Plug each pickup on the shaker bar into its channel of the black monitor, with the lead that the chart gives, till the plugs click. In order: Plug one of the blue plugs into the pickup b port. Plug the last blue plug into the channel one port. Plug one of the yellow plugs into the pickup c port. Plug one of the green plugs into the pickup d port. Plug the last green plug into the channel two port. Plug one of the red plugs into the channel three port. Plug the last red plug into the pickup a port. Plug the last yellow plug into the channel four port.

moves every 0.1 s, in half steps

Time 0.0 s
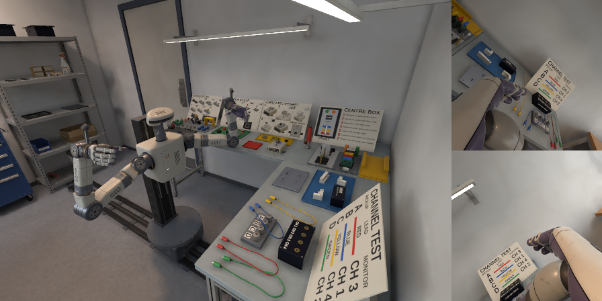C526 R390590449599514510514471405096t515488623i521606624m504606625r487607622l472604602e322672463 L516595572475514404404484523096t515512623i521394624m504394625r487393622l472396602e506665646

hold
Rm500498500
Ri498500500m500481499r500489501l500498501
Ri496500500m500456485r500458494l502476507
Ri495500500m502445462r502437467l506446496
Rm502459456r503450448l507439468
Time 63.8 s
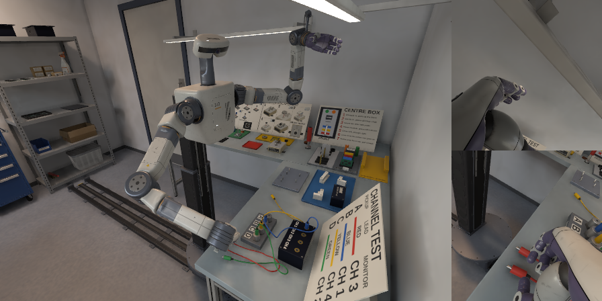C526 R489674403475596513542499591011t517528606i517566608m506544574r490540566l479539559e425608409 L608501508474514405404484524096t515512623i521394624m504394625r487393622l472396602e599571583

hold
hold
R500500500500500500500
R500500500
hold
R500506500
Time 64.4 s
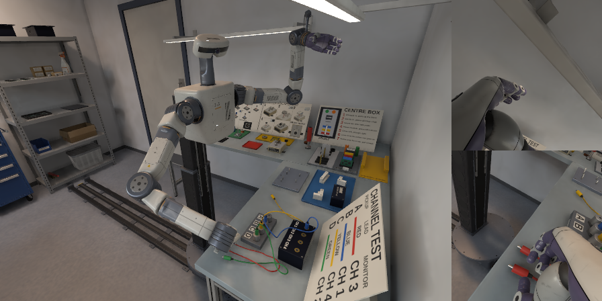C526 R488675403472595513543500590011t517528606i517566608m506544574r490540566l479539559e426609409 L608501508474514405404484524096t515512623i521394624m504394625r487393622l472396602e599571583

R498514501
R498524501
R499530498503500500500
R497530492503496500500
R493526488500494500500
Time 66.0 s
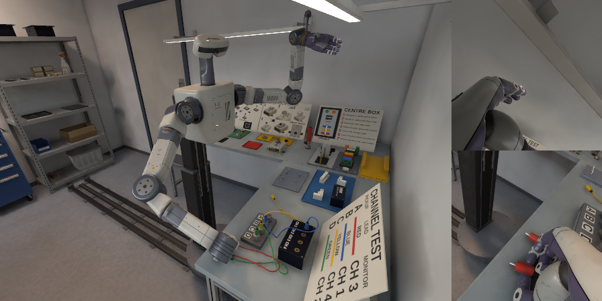C526 R487683401471595512538500592005t518532606i518561608m506544574r490540566l479539559e430612409 L608501508474514405404484524096t515512623i521394624m504394625r487393622l472396602e599571583

Ri500495500
Rt499502500i500495500
R498506501t500501499i500498499
Rt501505498i501496497m500500497r500500497l500500498
Rt501508496i502493495l501500497
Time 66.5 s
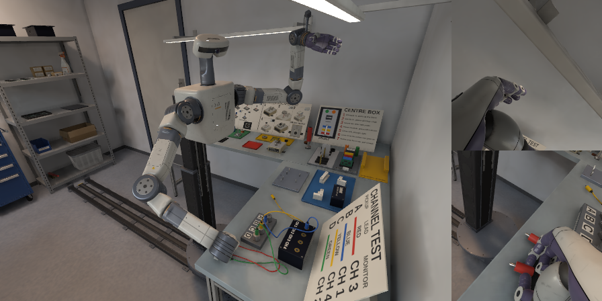C526 R487683401471595512538499592002t518534605i519558607m506544572r490540564l478539558e430612410 L608501509474514405404484524096t515512623i521394624m504394625r487393622l472396602e599571583

Ri501493496m500500497r500500497
Rt500508497i501492497m500500497r500500497l501501498
Rm500500497l500500498
Rm500500497r500500497l500500498
R500496500
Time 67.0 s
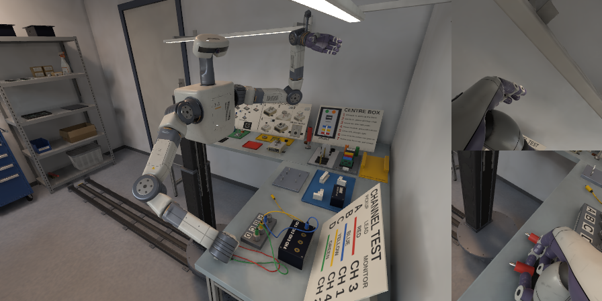C526 R487683401471595512538499592001t518534605i518558607m506544568r491540560l479540555e430612410 L608501509474514405404484524096t515512623i521394624m504394625r487393622l472396602e599571583

R499484498m500500497r500500497l500501498
R492468493500502500500t500506497i501493497m500500497l500501498
R485456483497504500500t501503499i501496498m500500497r499501498l500501498
R473460473497506500500t501502499m500501498l500501498
R463476460500508500500r500501499
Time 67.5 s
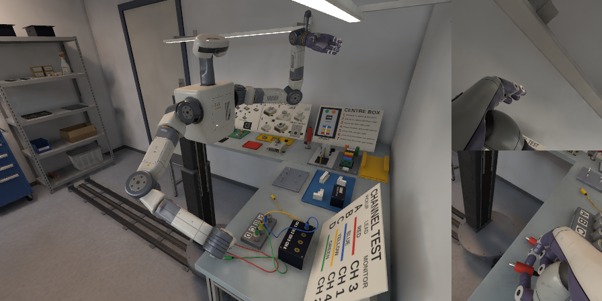C526 R483675397472595512541501591002t518534606i519558608m506544564r490541557l478541552e426607408 L608501509474514405404484524096t515512623i521394624m504394625r487393622l472396602e599571583

R460498455501510502500r500502499
R462518458500510500500
R472532469
R485540483500502500500
R496536495
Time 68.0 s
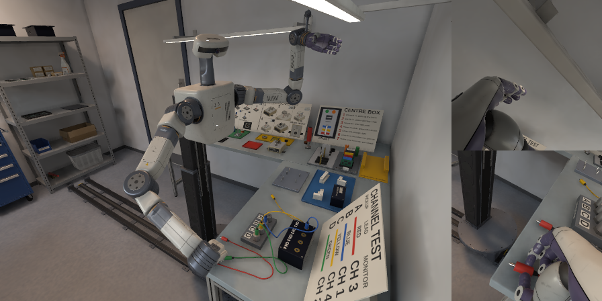C526 R476681390473595514546500589003t518534606i519558608m506545563r490543556l478542551e425606408 L608501508474514405404484524096t515512623i521394624m504394625r487393622l472396602e599571583

R500526500
R500514500
hold
Rt500504498
R500504500500502500500t500505498i501495498
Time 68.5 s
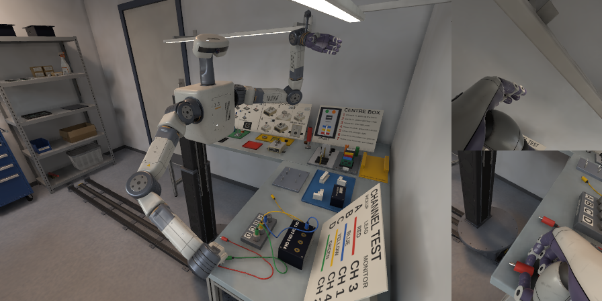C526 R476683390473595514546500589002t519534606i519558607m506545563r490543556l478542551e426608408 L608501509474514405404484524096t515512623i521394624m504394625r487393622l472396602e599571583

Rt500506497i501494497
Rt500507497i501493497m500500499
R500500500t500508497i501492497
hold
hold
hold
R500500500
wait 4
Rt500504498i500496498
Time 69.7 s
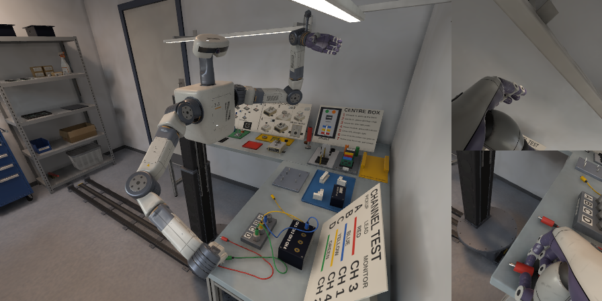C526 R476683390473595514547500589002t518534606i519558608m506545563r490543556l478542551e426608408 L608501508474514405404484524096t515512623i521394624m504394625r487393622l472396602e599571583

Rt500499500i500501500
Rt500497500i500502500
Rt500495501i500504500
Rt499494500i499507499m500499503r500499502l500499501
Ri499507500m500499506r500497503l500499503
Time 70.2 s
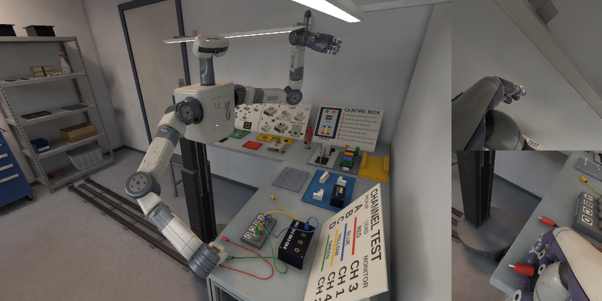C526 R476683390473595514547500589011t518528606i518564607m506544564r490542557l478541552e426608408 L608501508474514405404484524096t515512623i521394624m504394625r487393622l472396602e599571583

Ri499504500m500500507r500498506l500499503
Ri500501500m500500506r500499504l501499506
Rt500499501i500499500m500500506r500500503
Rt500501500r500500504l501499504
R500498500t500504499i500496499m500500501r500500502l500500501
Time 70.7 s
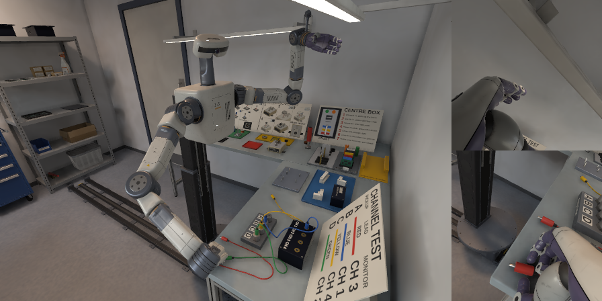C526 R476683390473595514547500589012t517528606i518565607m506544574r490540564l479539559e426608408 L608501508474514405404484524096t515512623i521394624m504394625r487393622l472396602e599571583

R499492498t501507498i501494498m500500497r500501498l500500498
R502478499t500500501i500501500m500500501r500500502l500500501
R506462501500498500500r500500502
R520460503500496500500
R540470503500494500500r500500501
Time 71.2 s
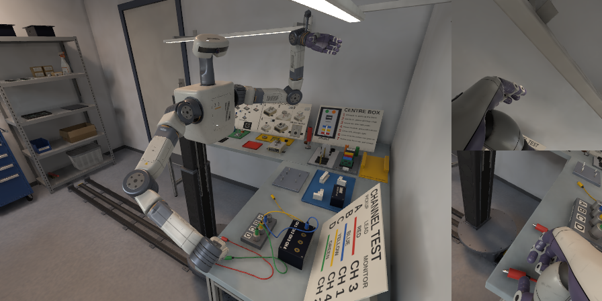C526 R478677390473595514545500589011t517529607i518565607m507544574r490540565l479539559e425605407 L608501508474514405404484524096t515512623i521394624m504394625r487393622l472396602e599571583

R556486506500492500500
R564498505500490500500
R561502505500490500500
R554502505500492500500
R541502505500494500500
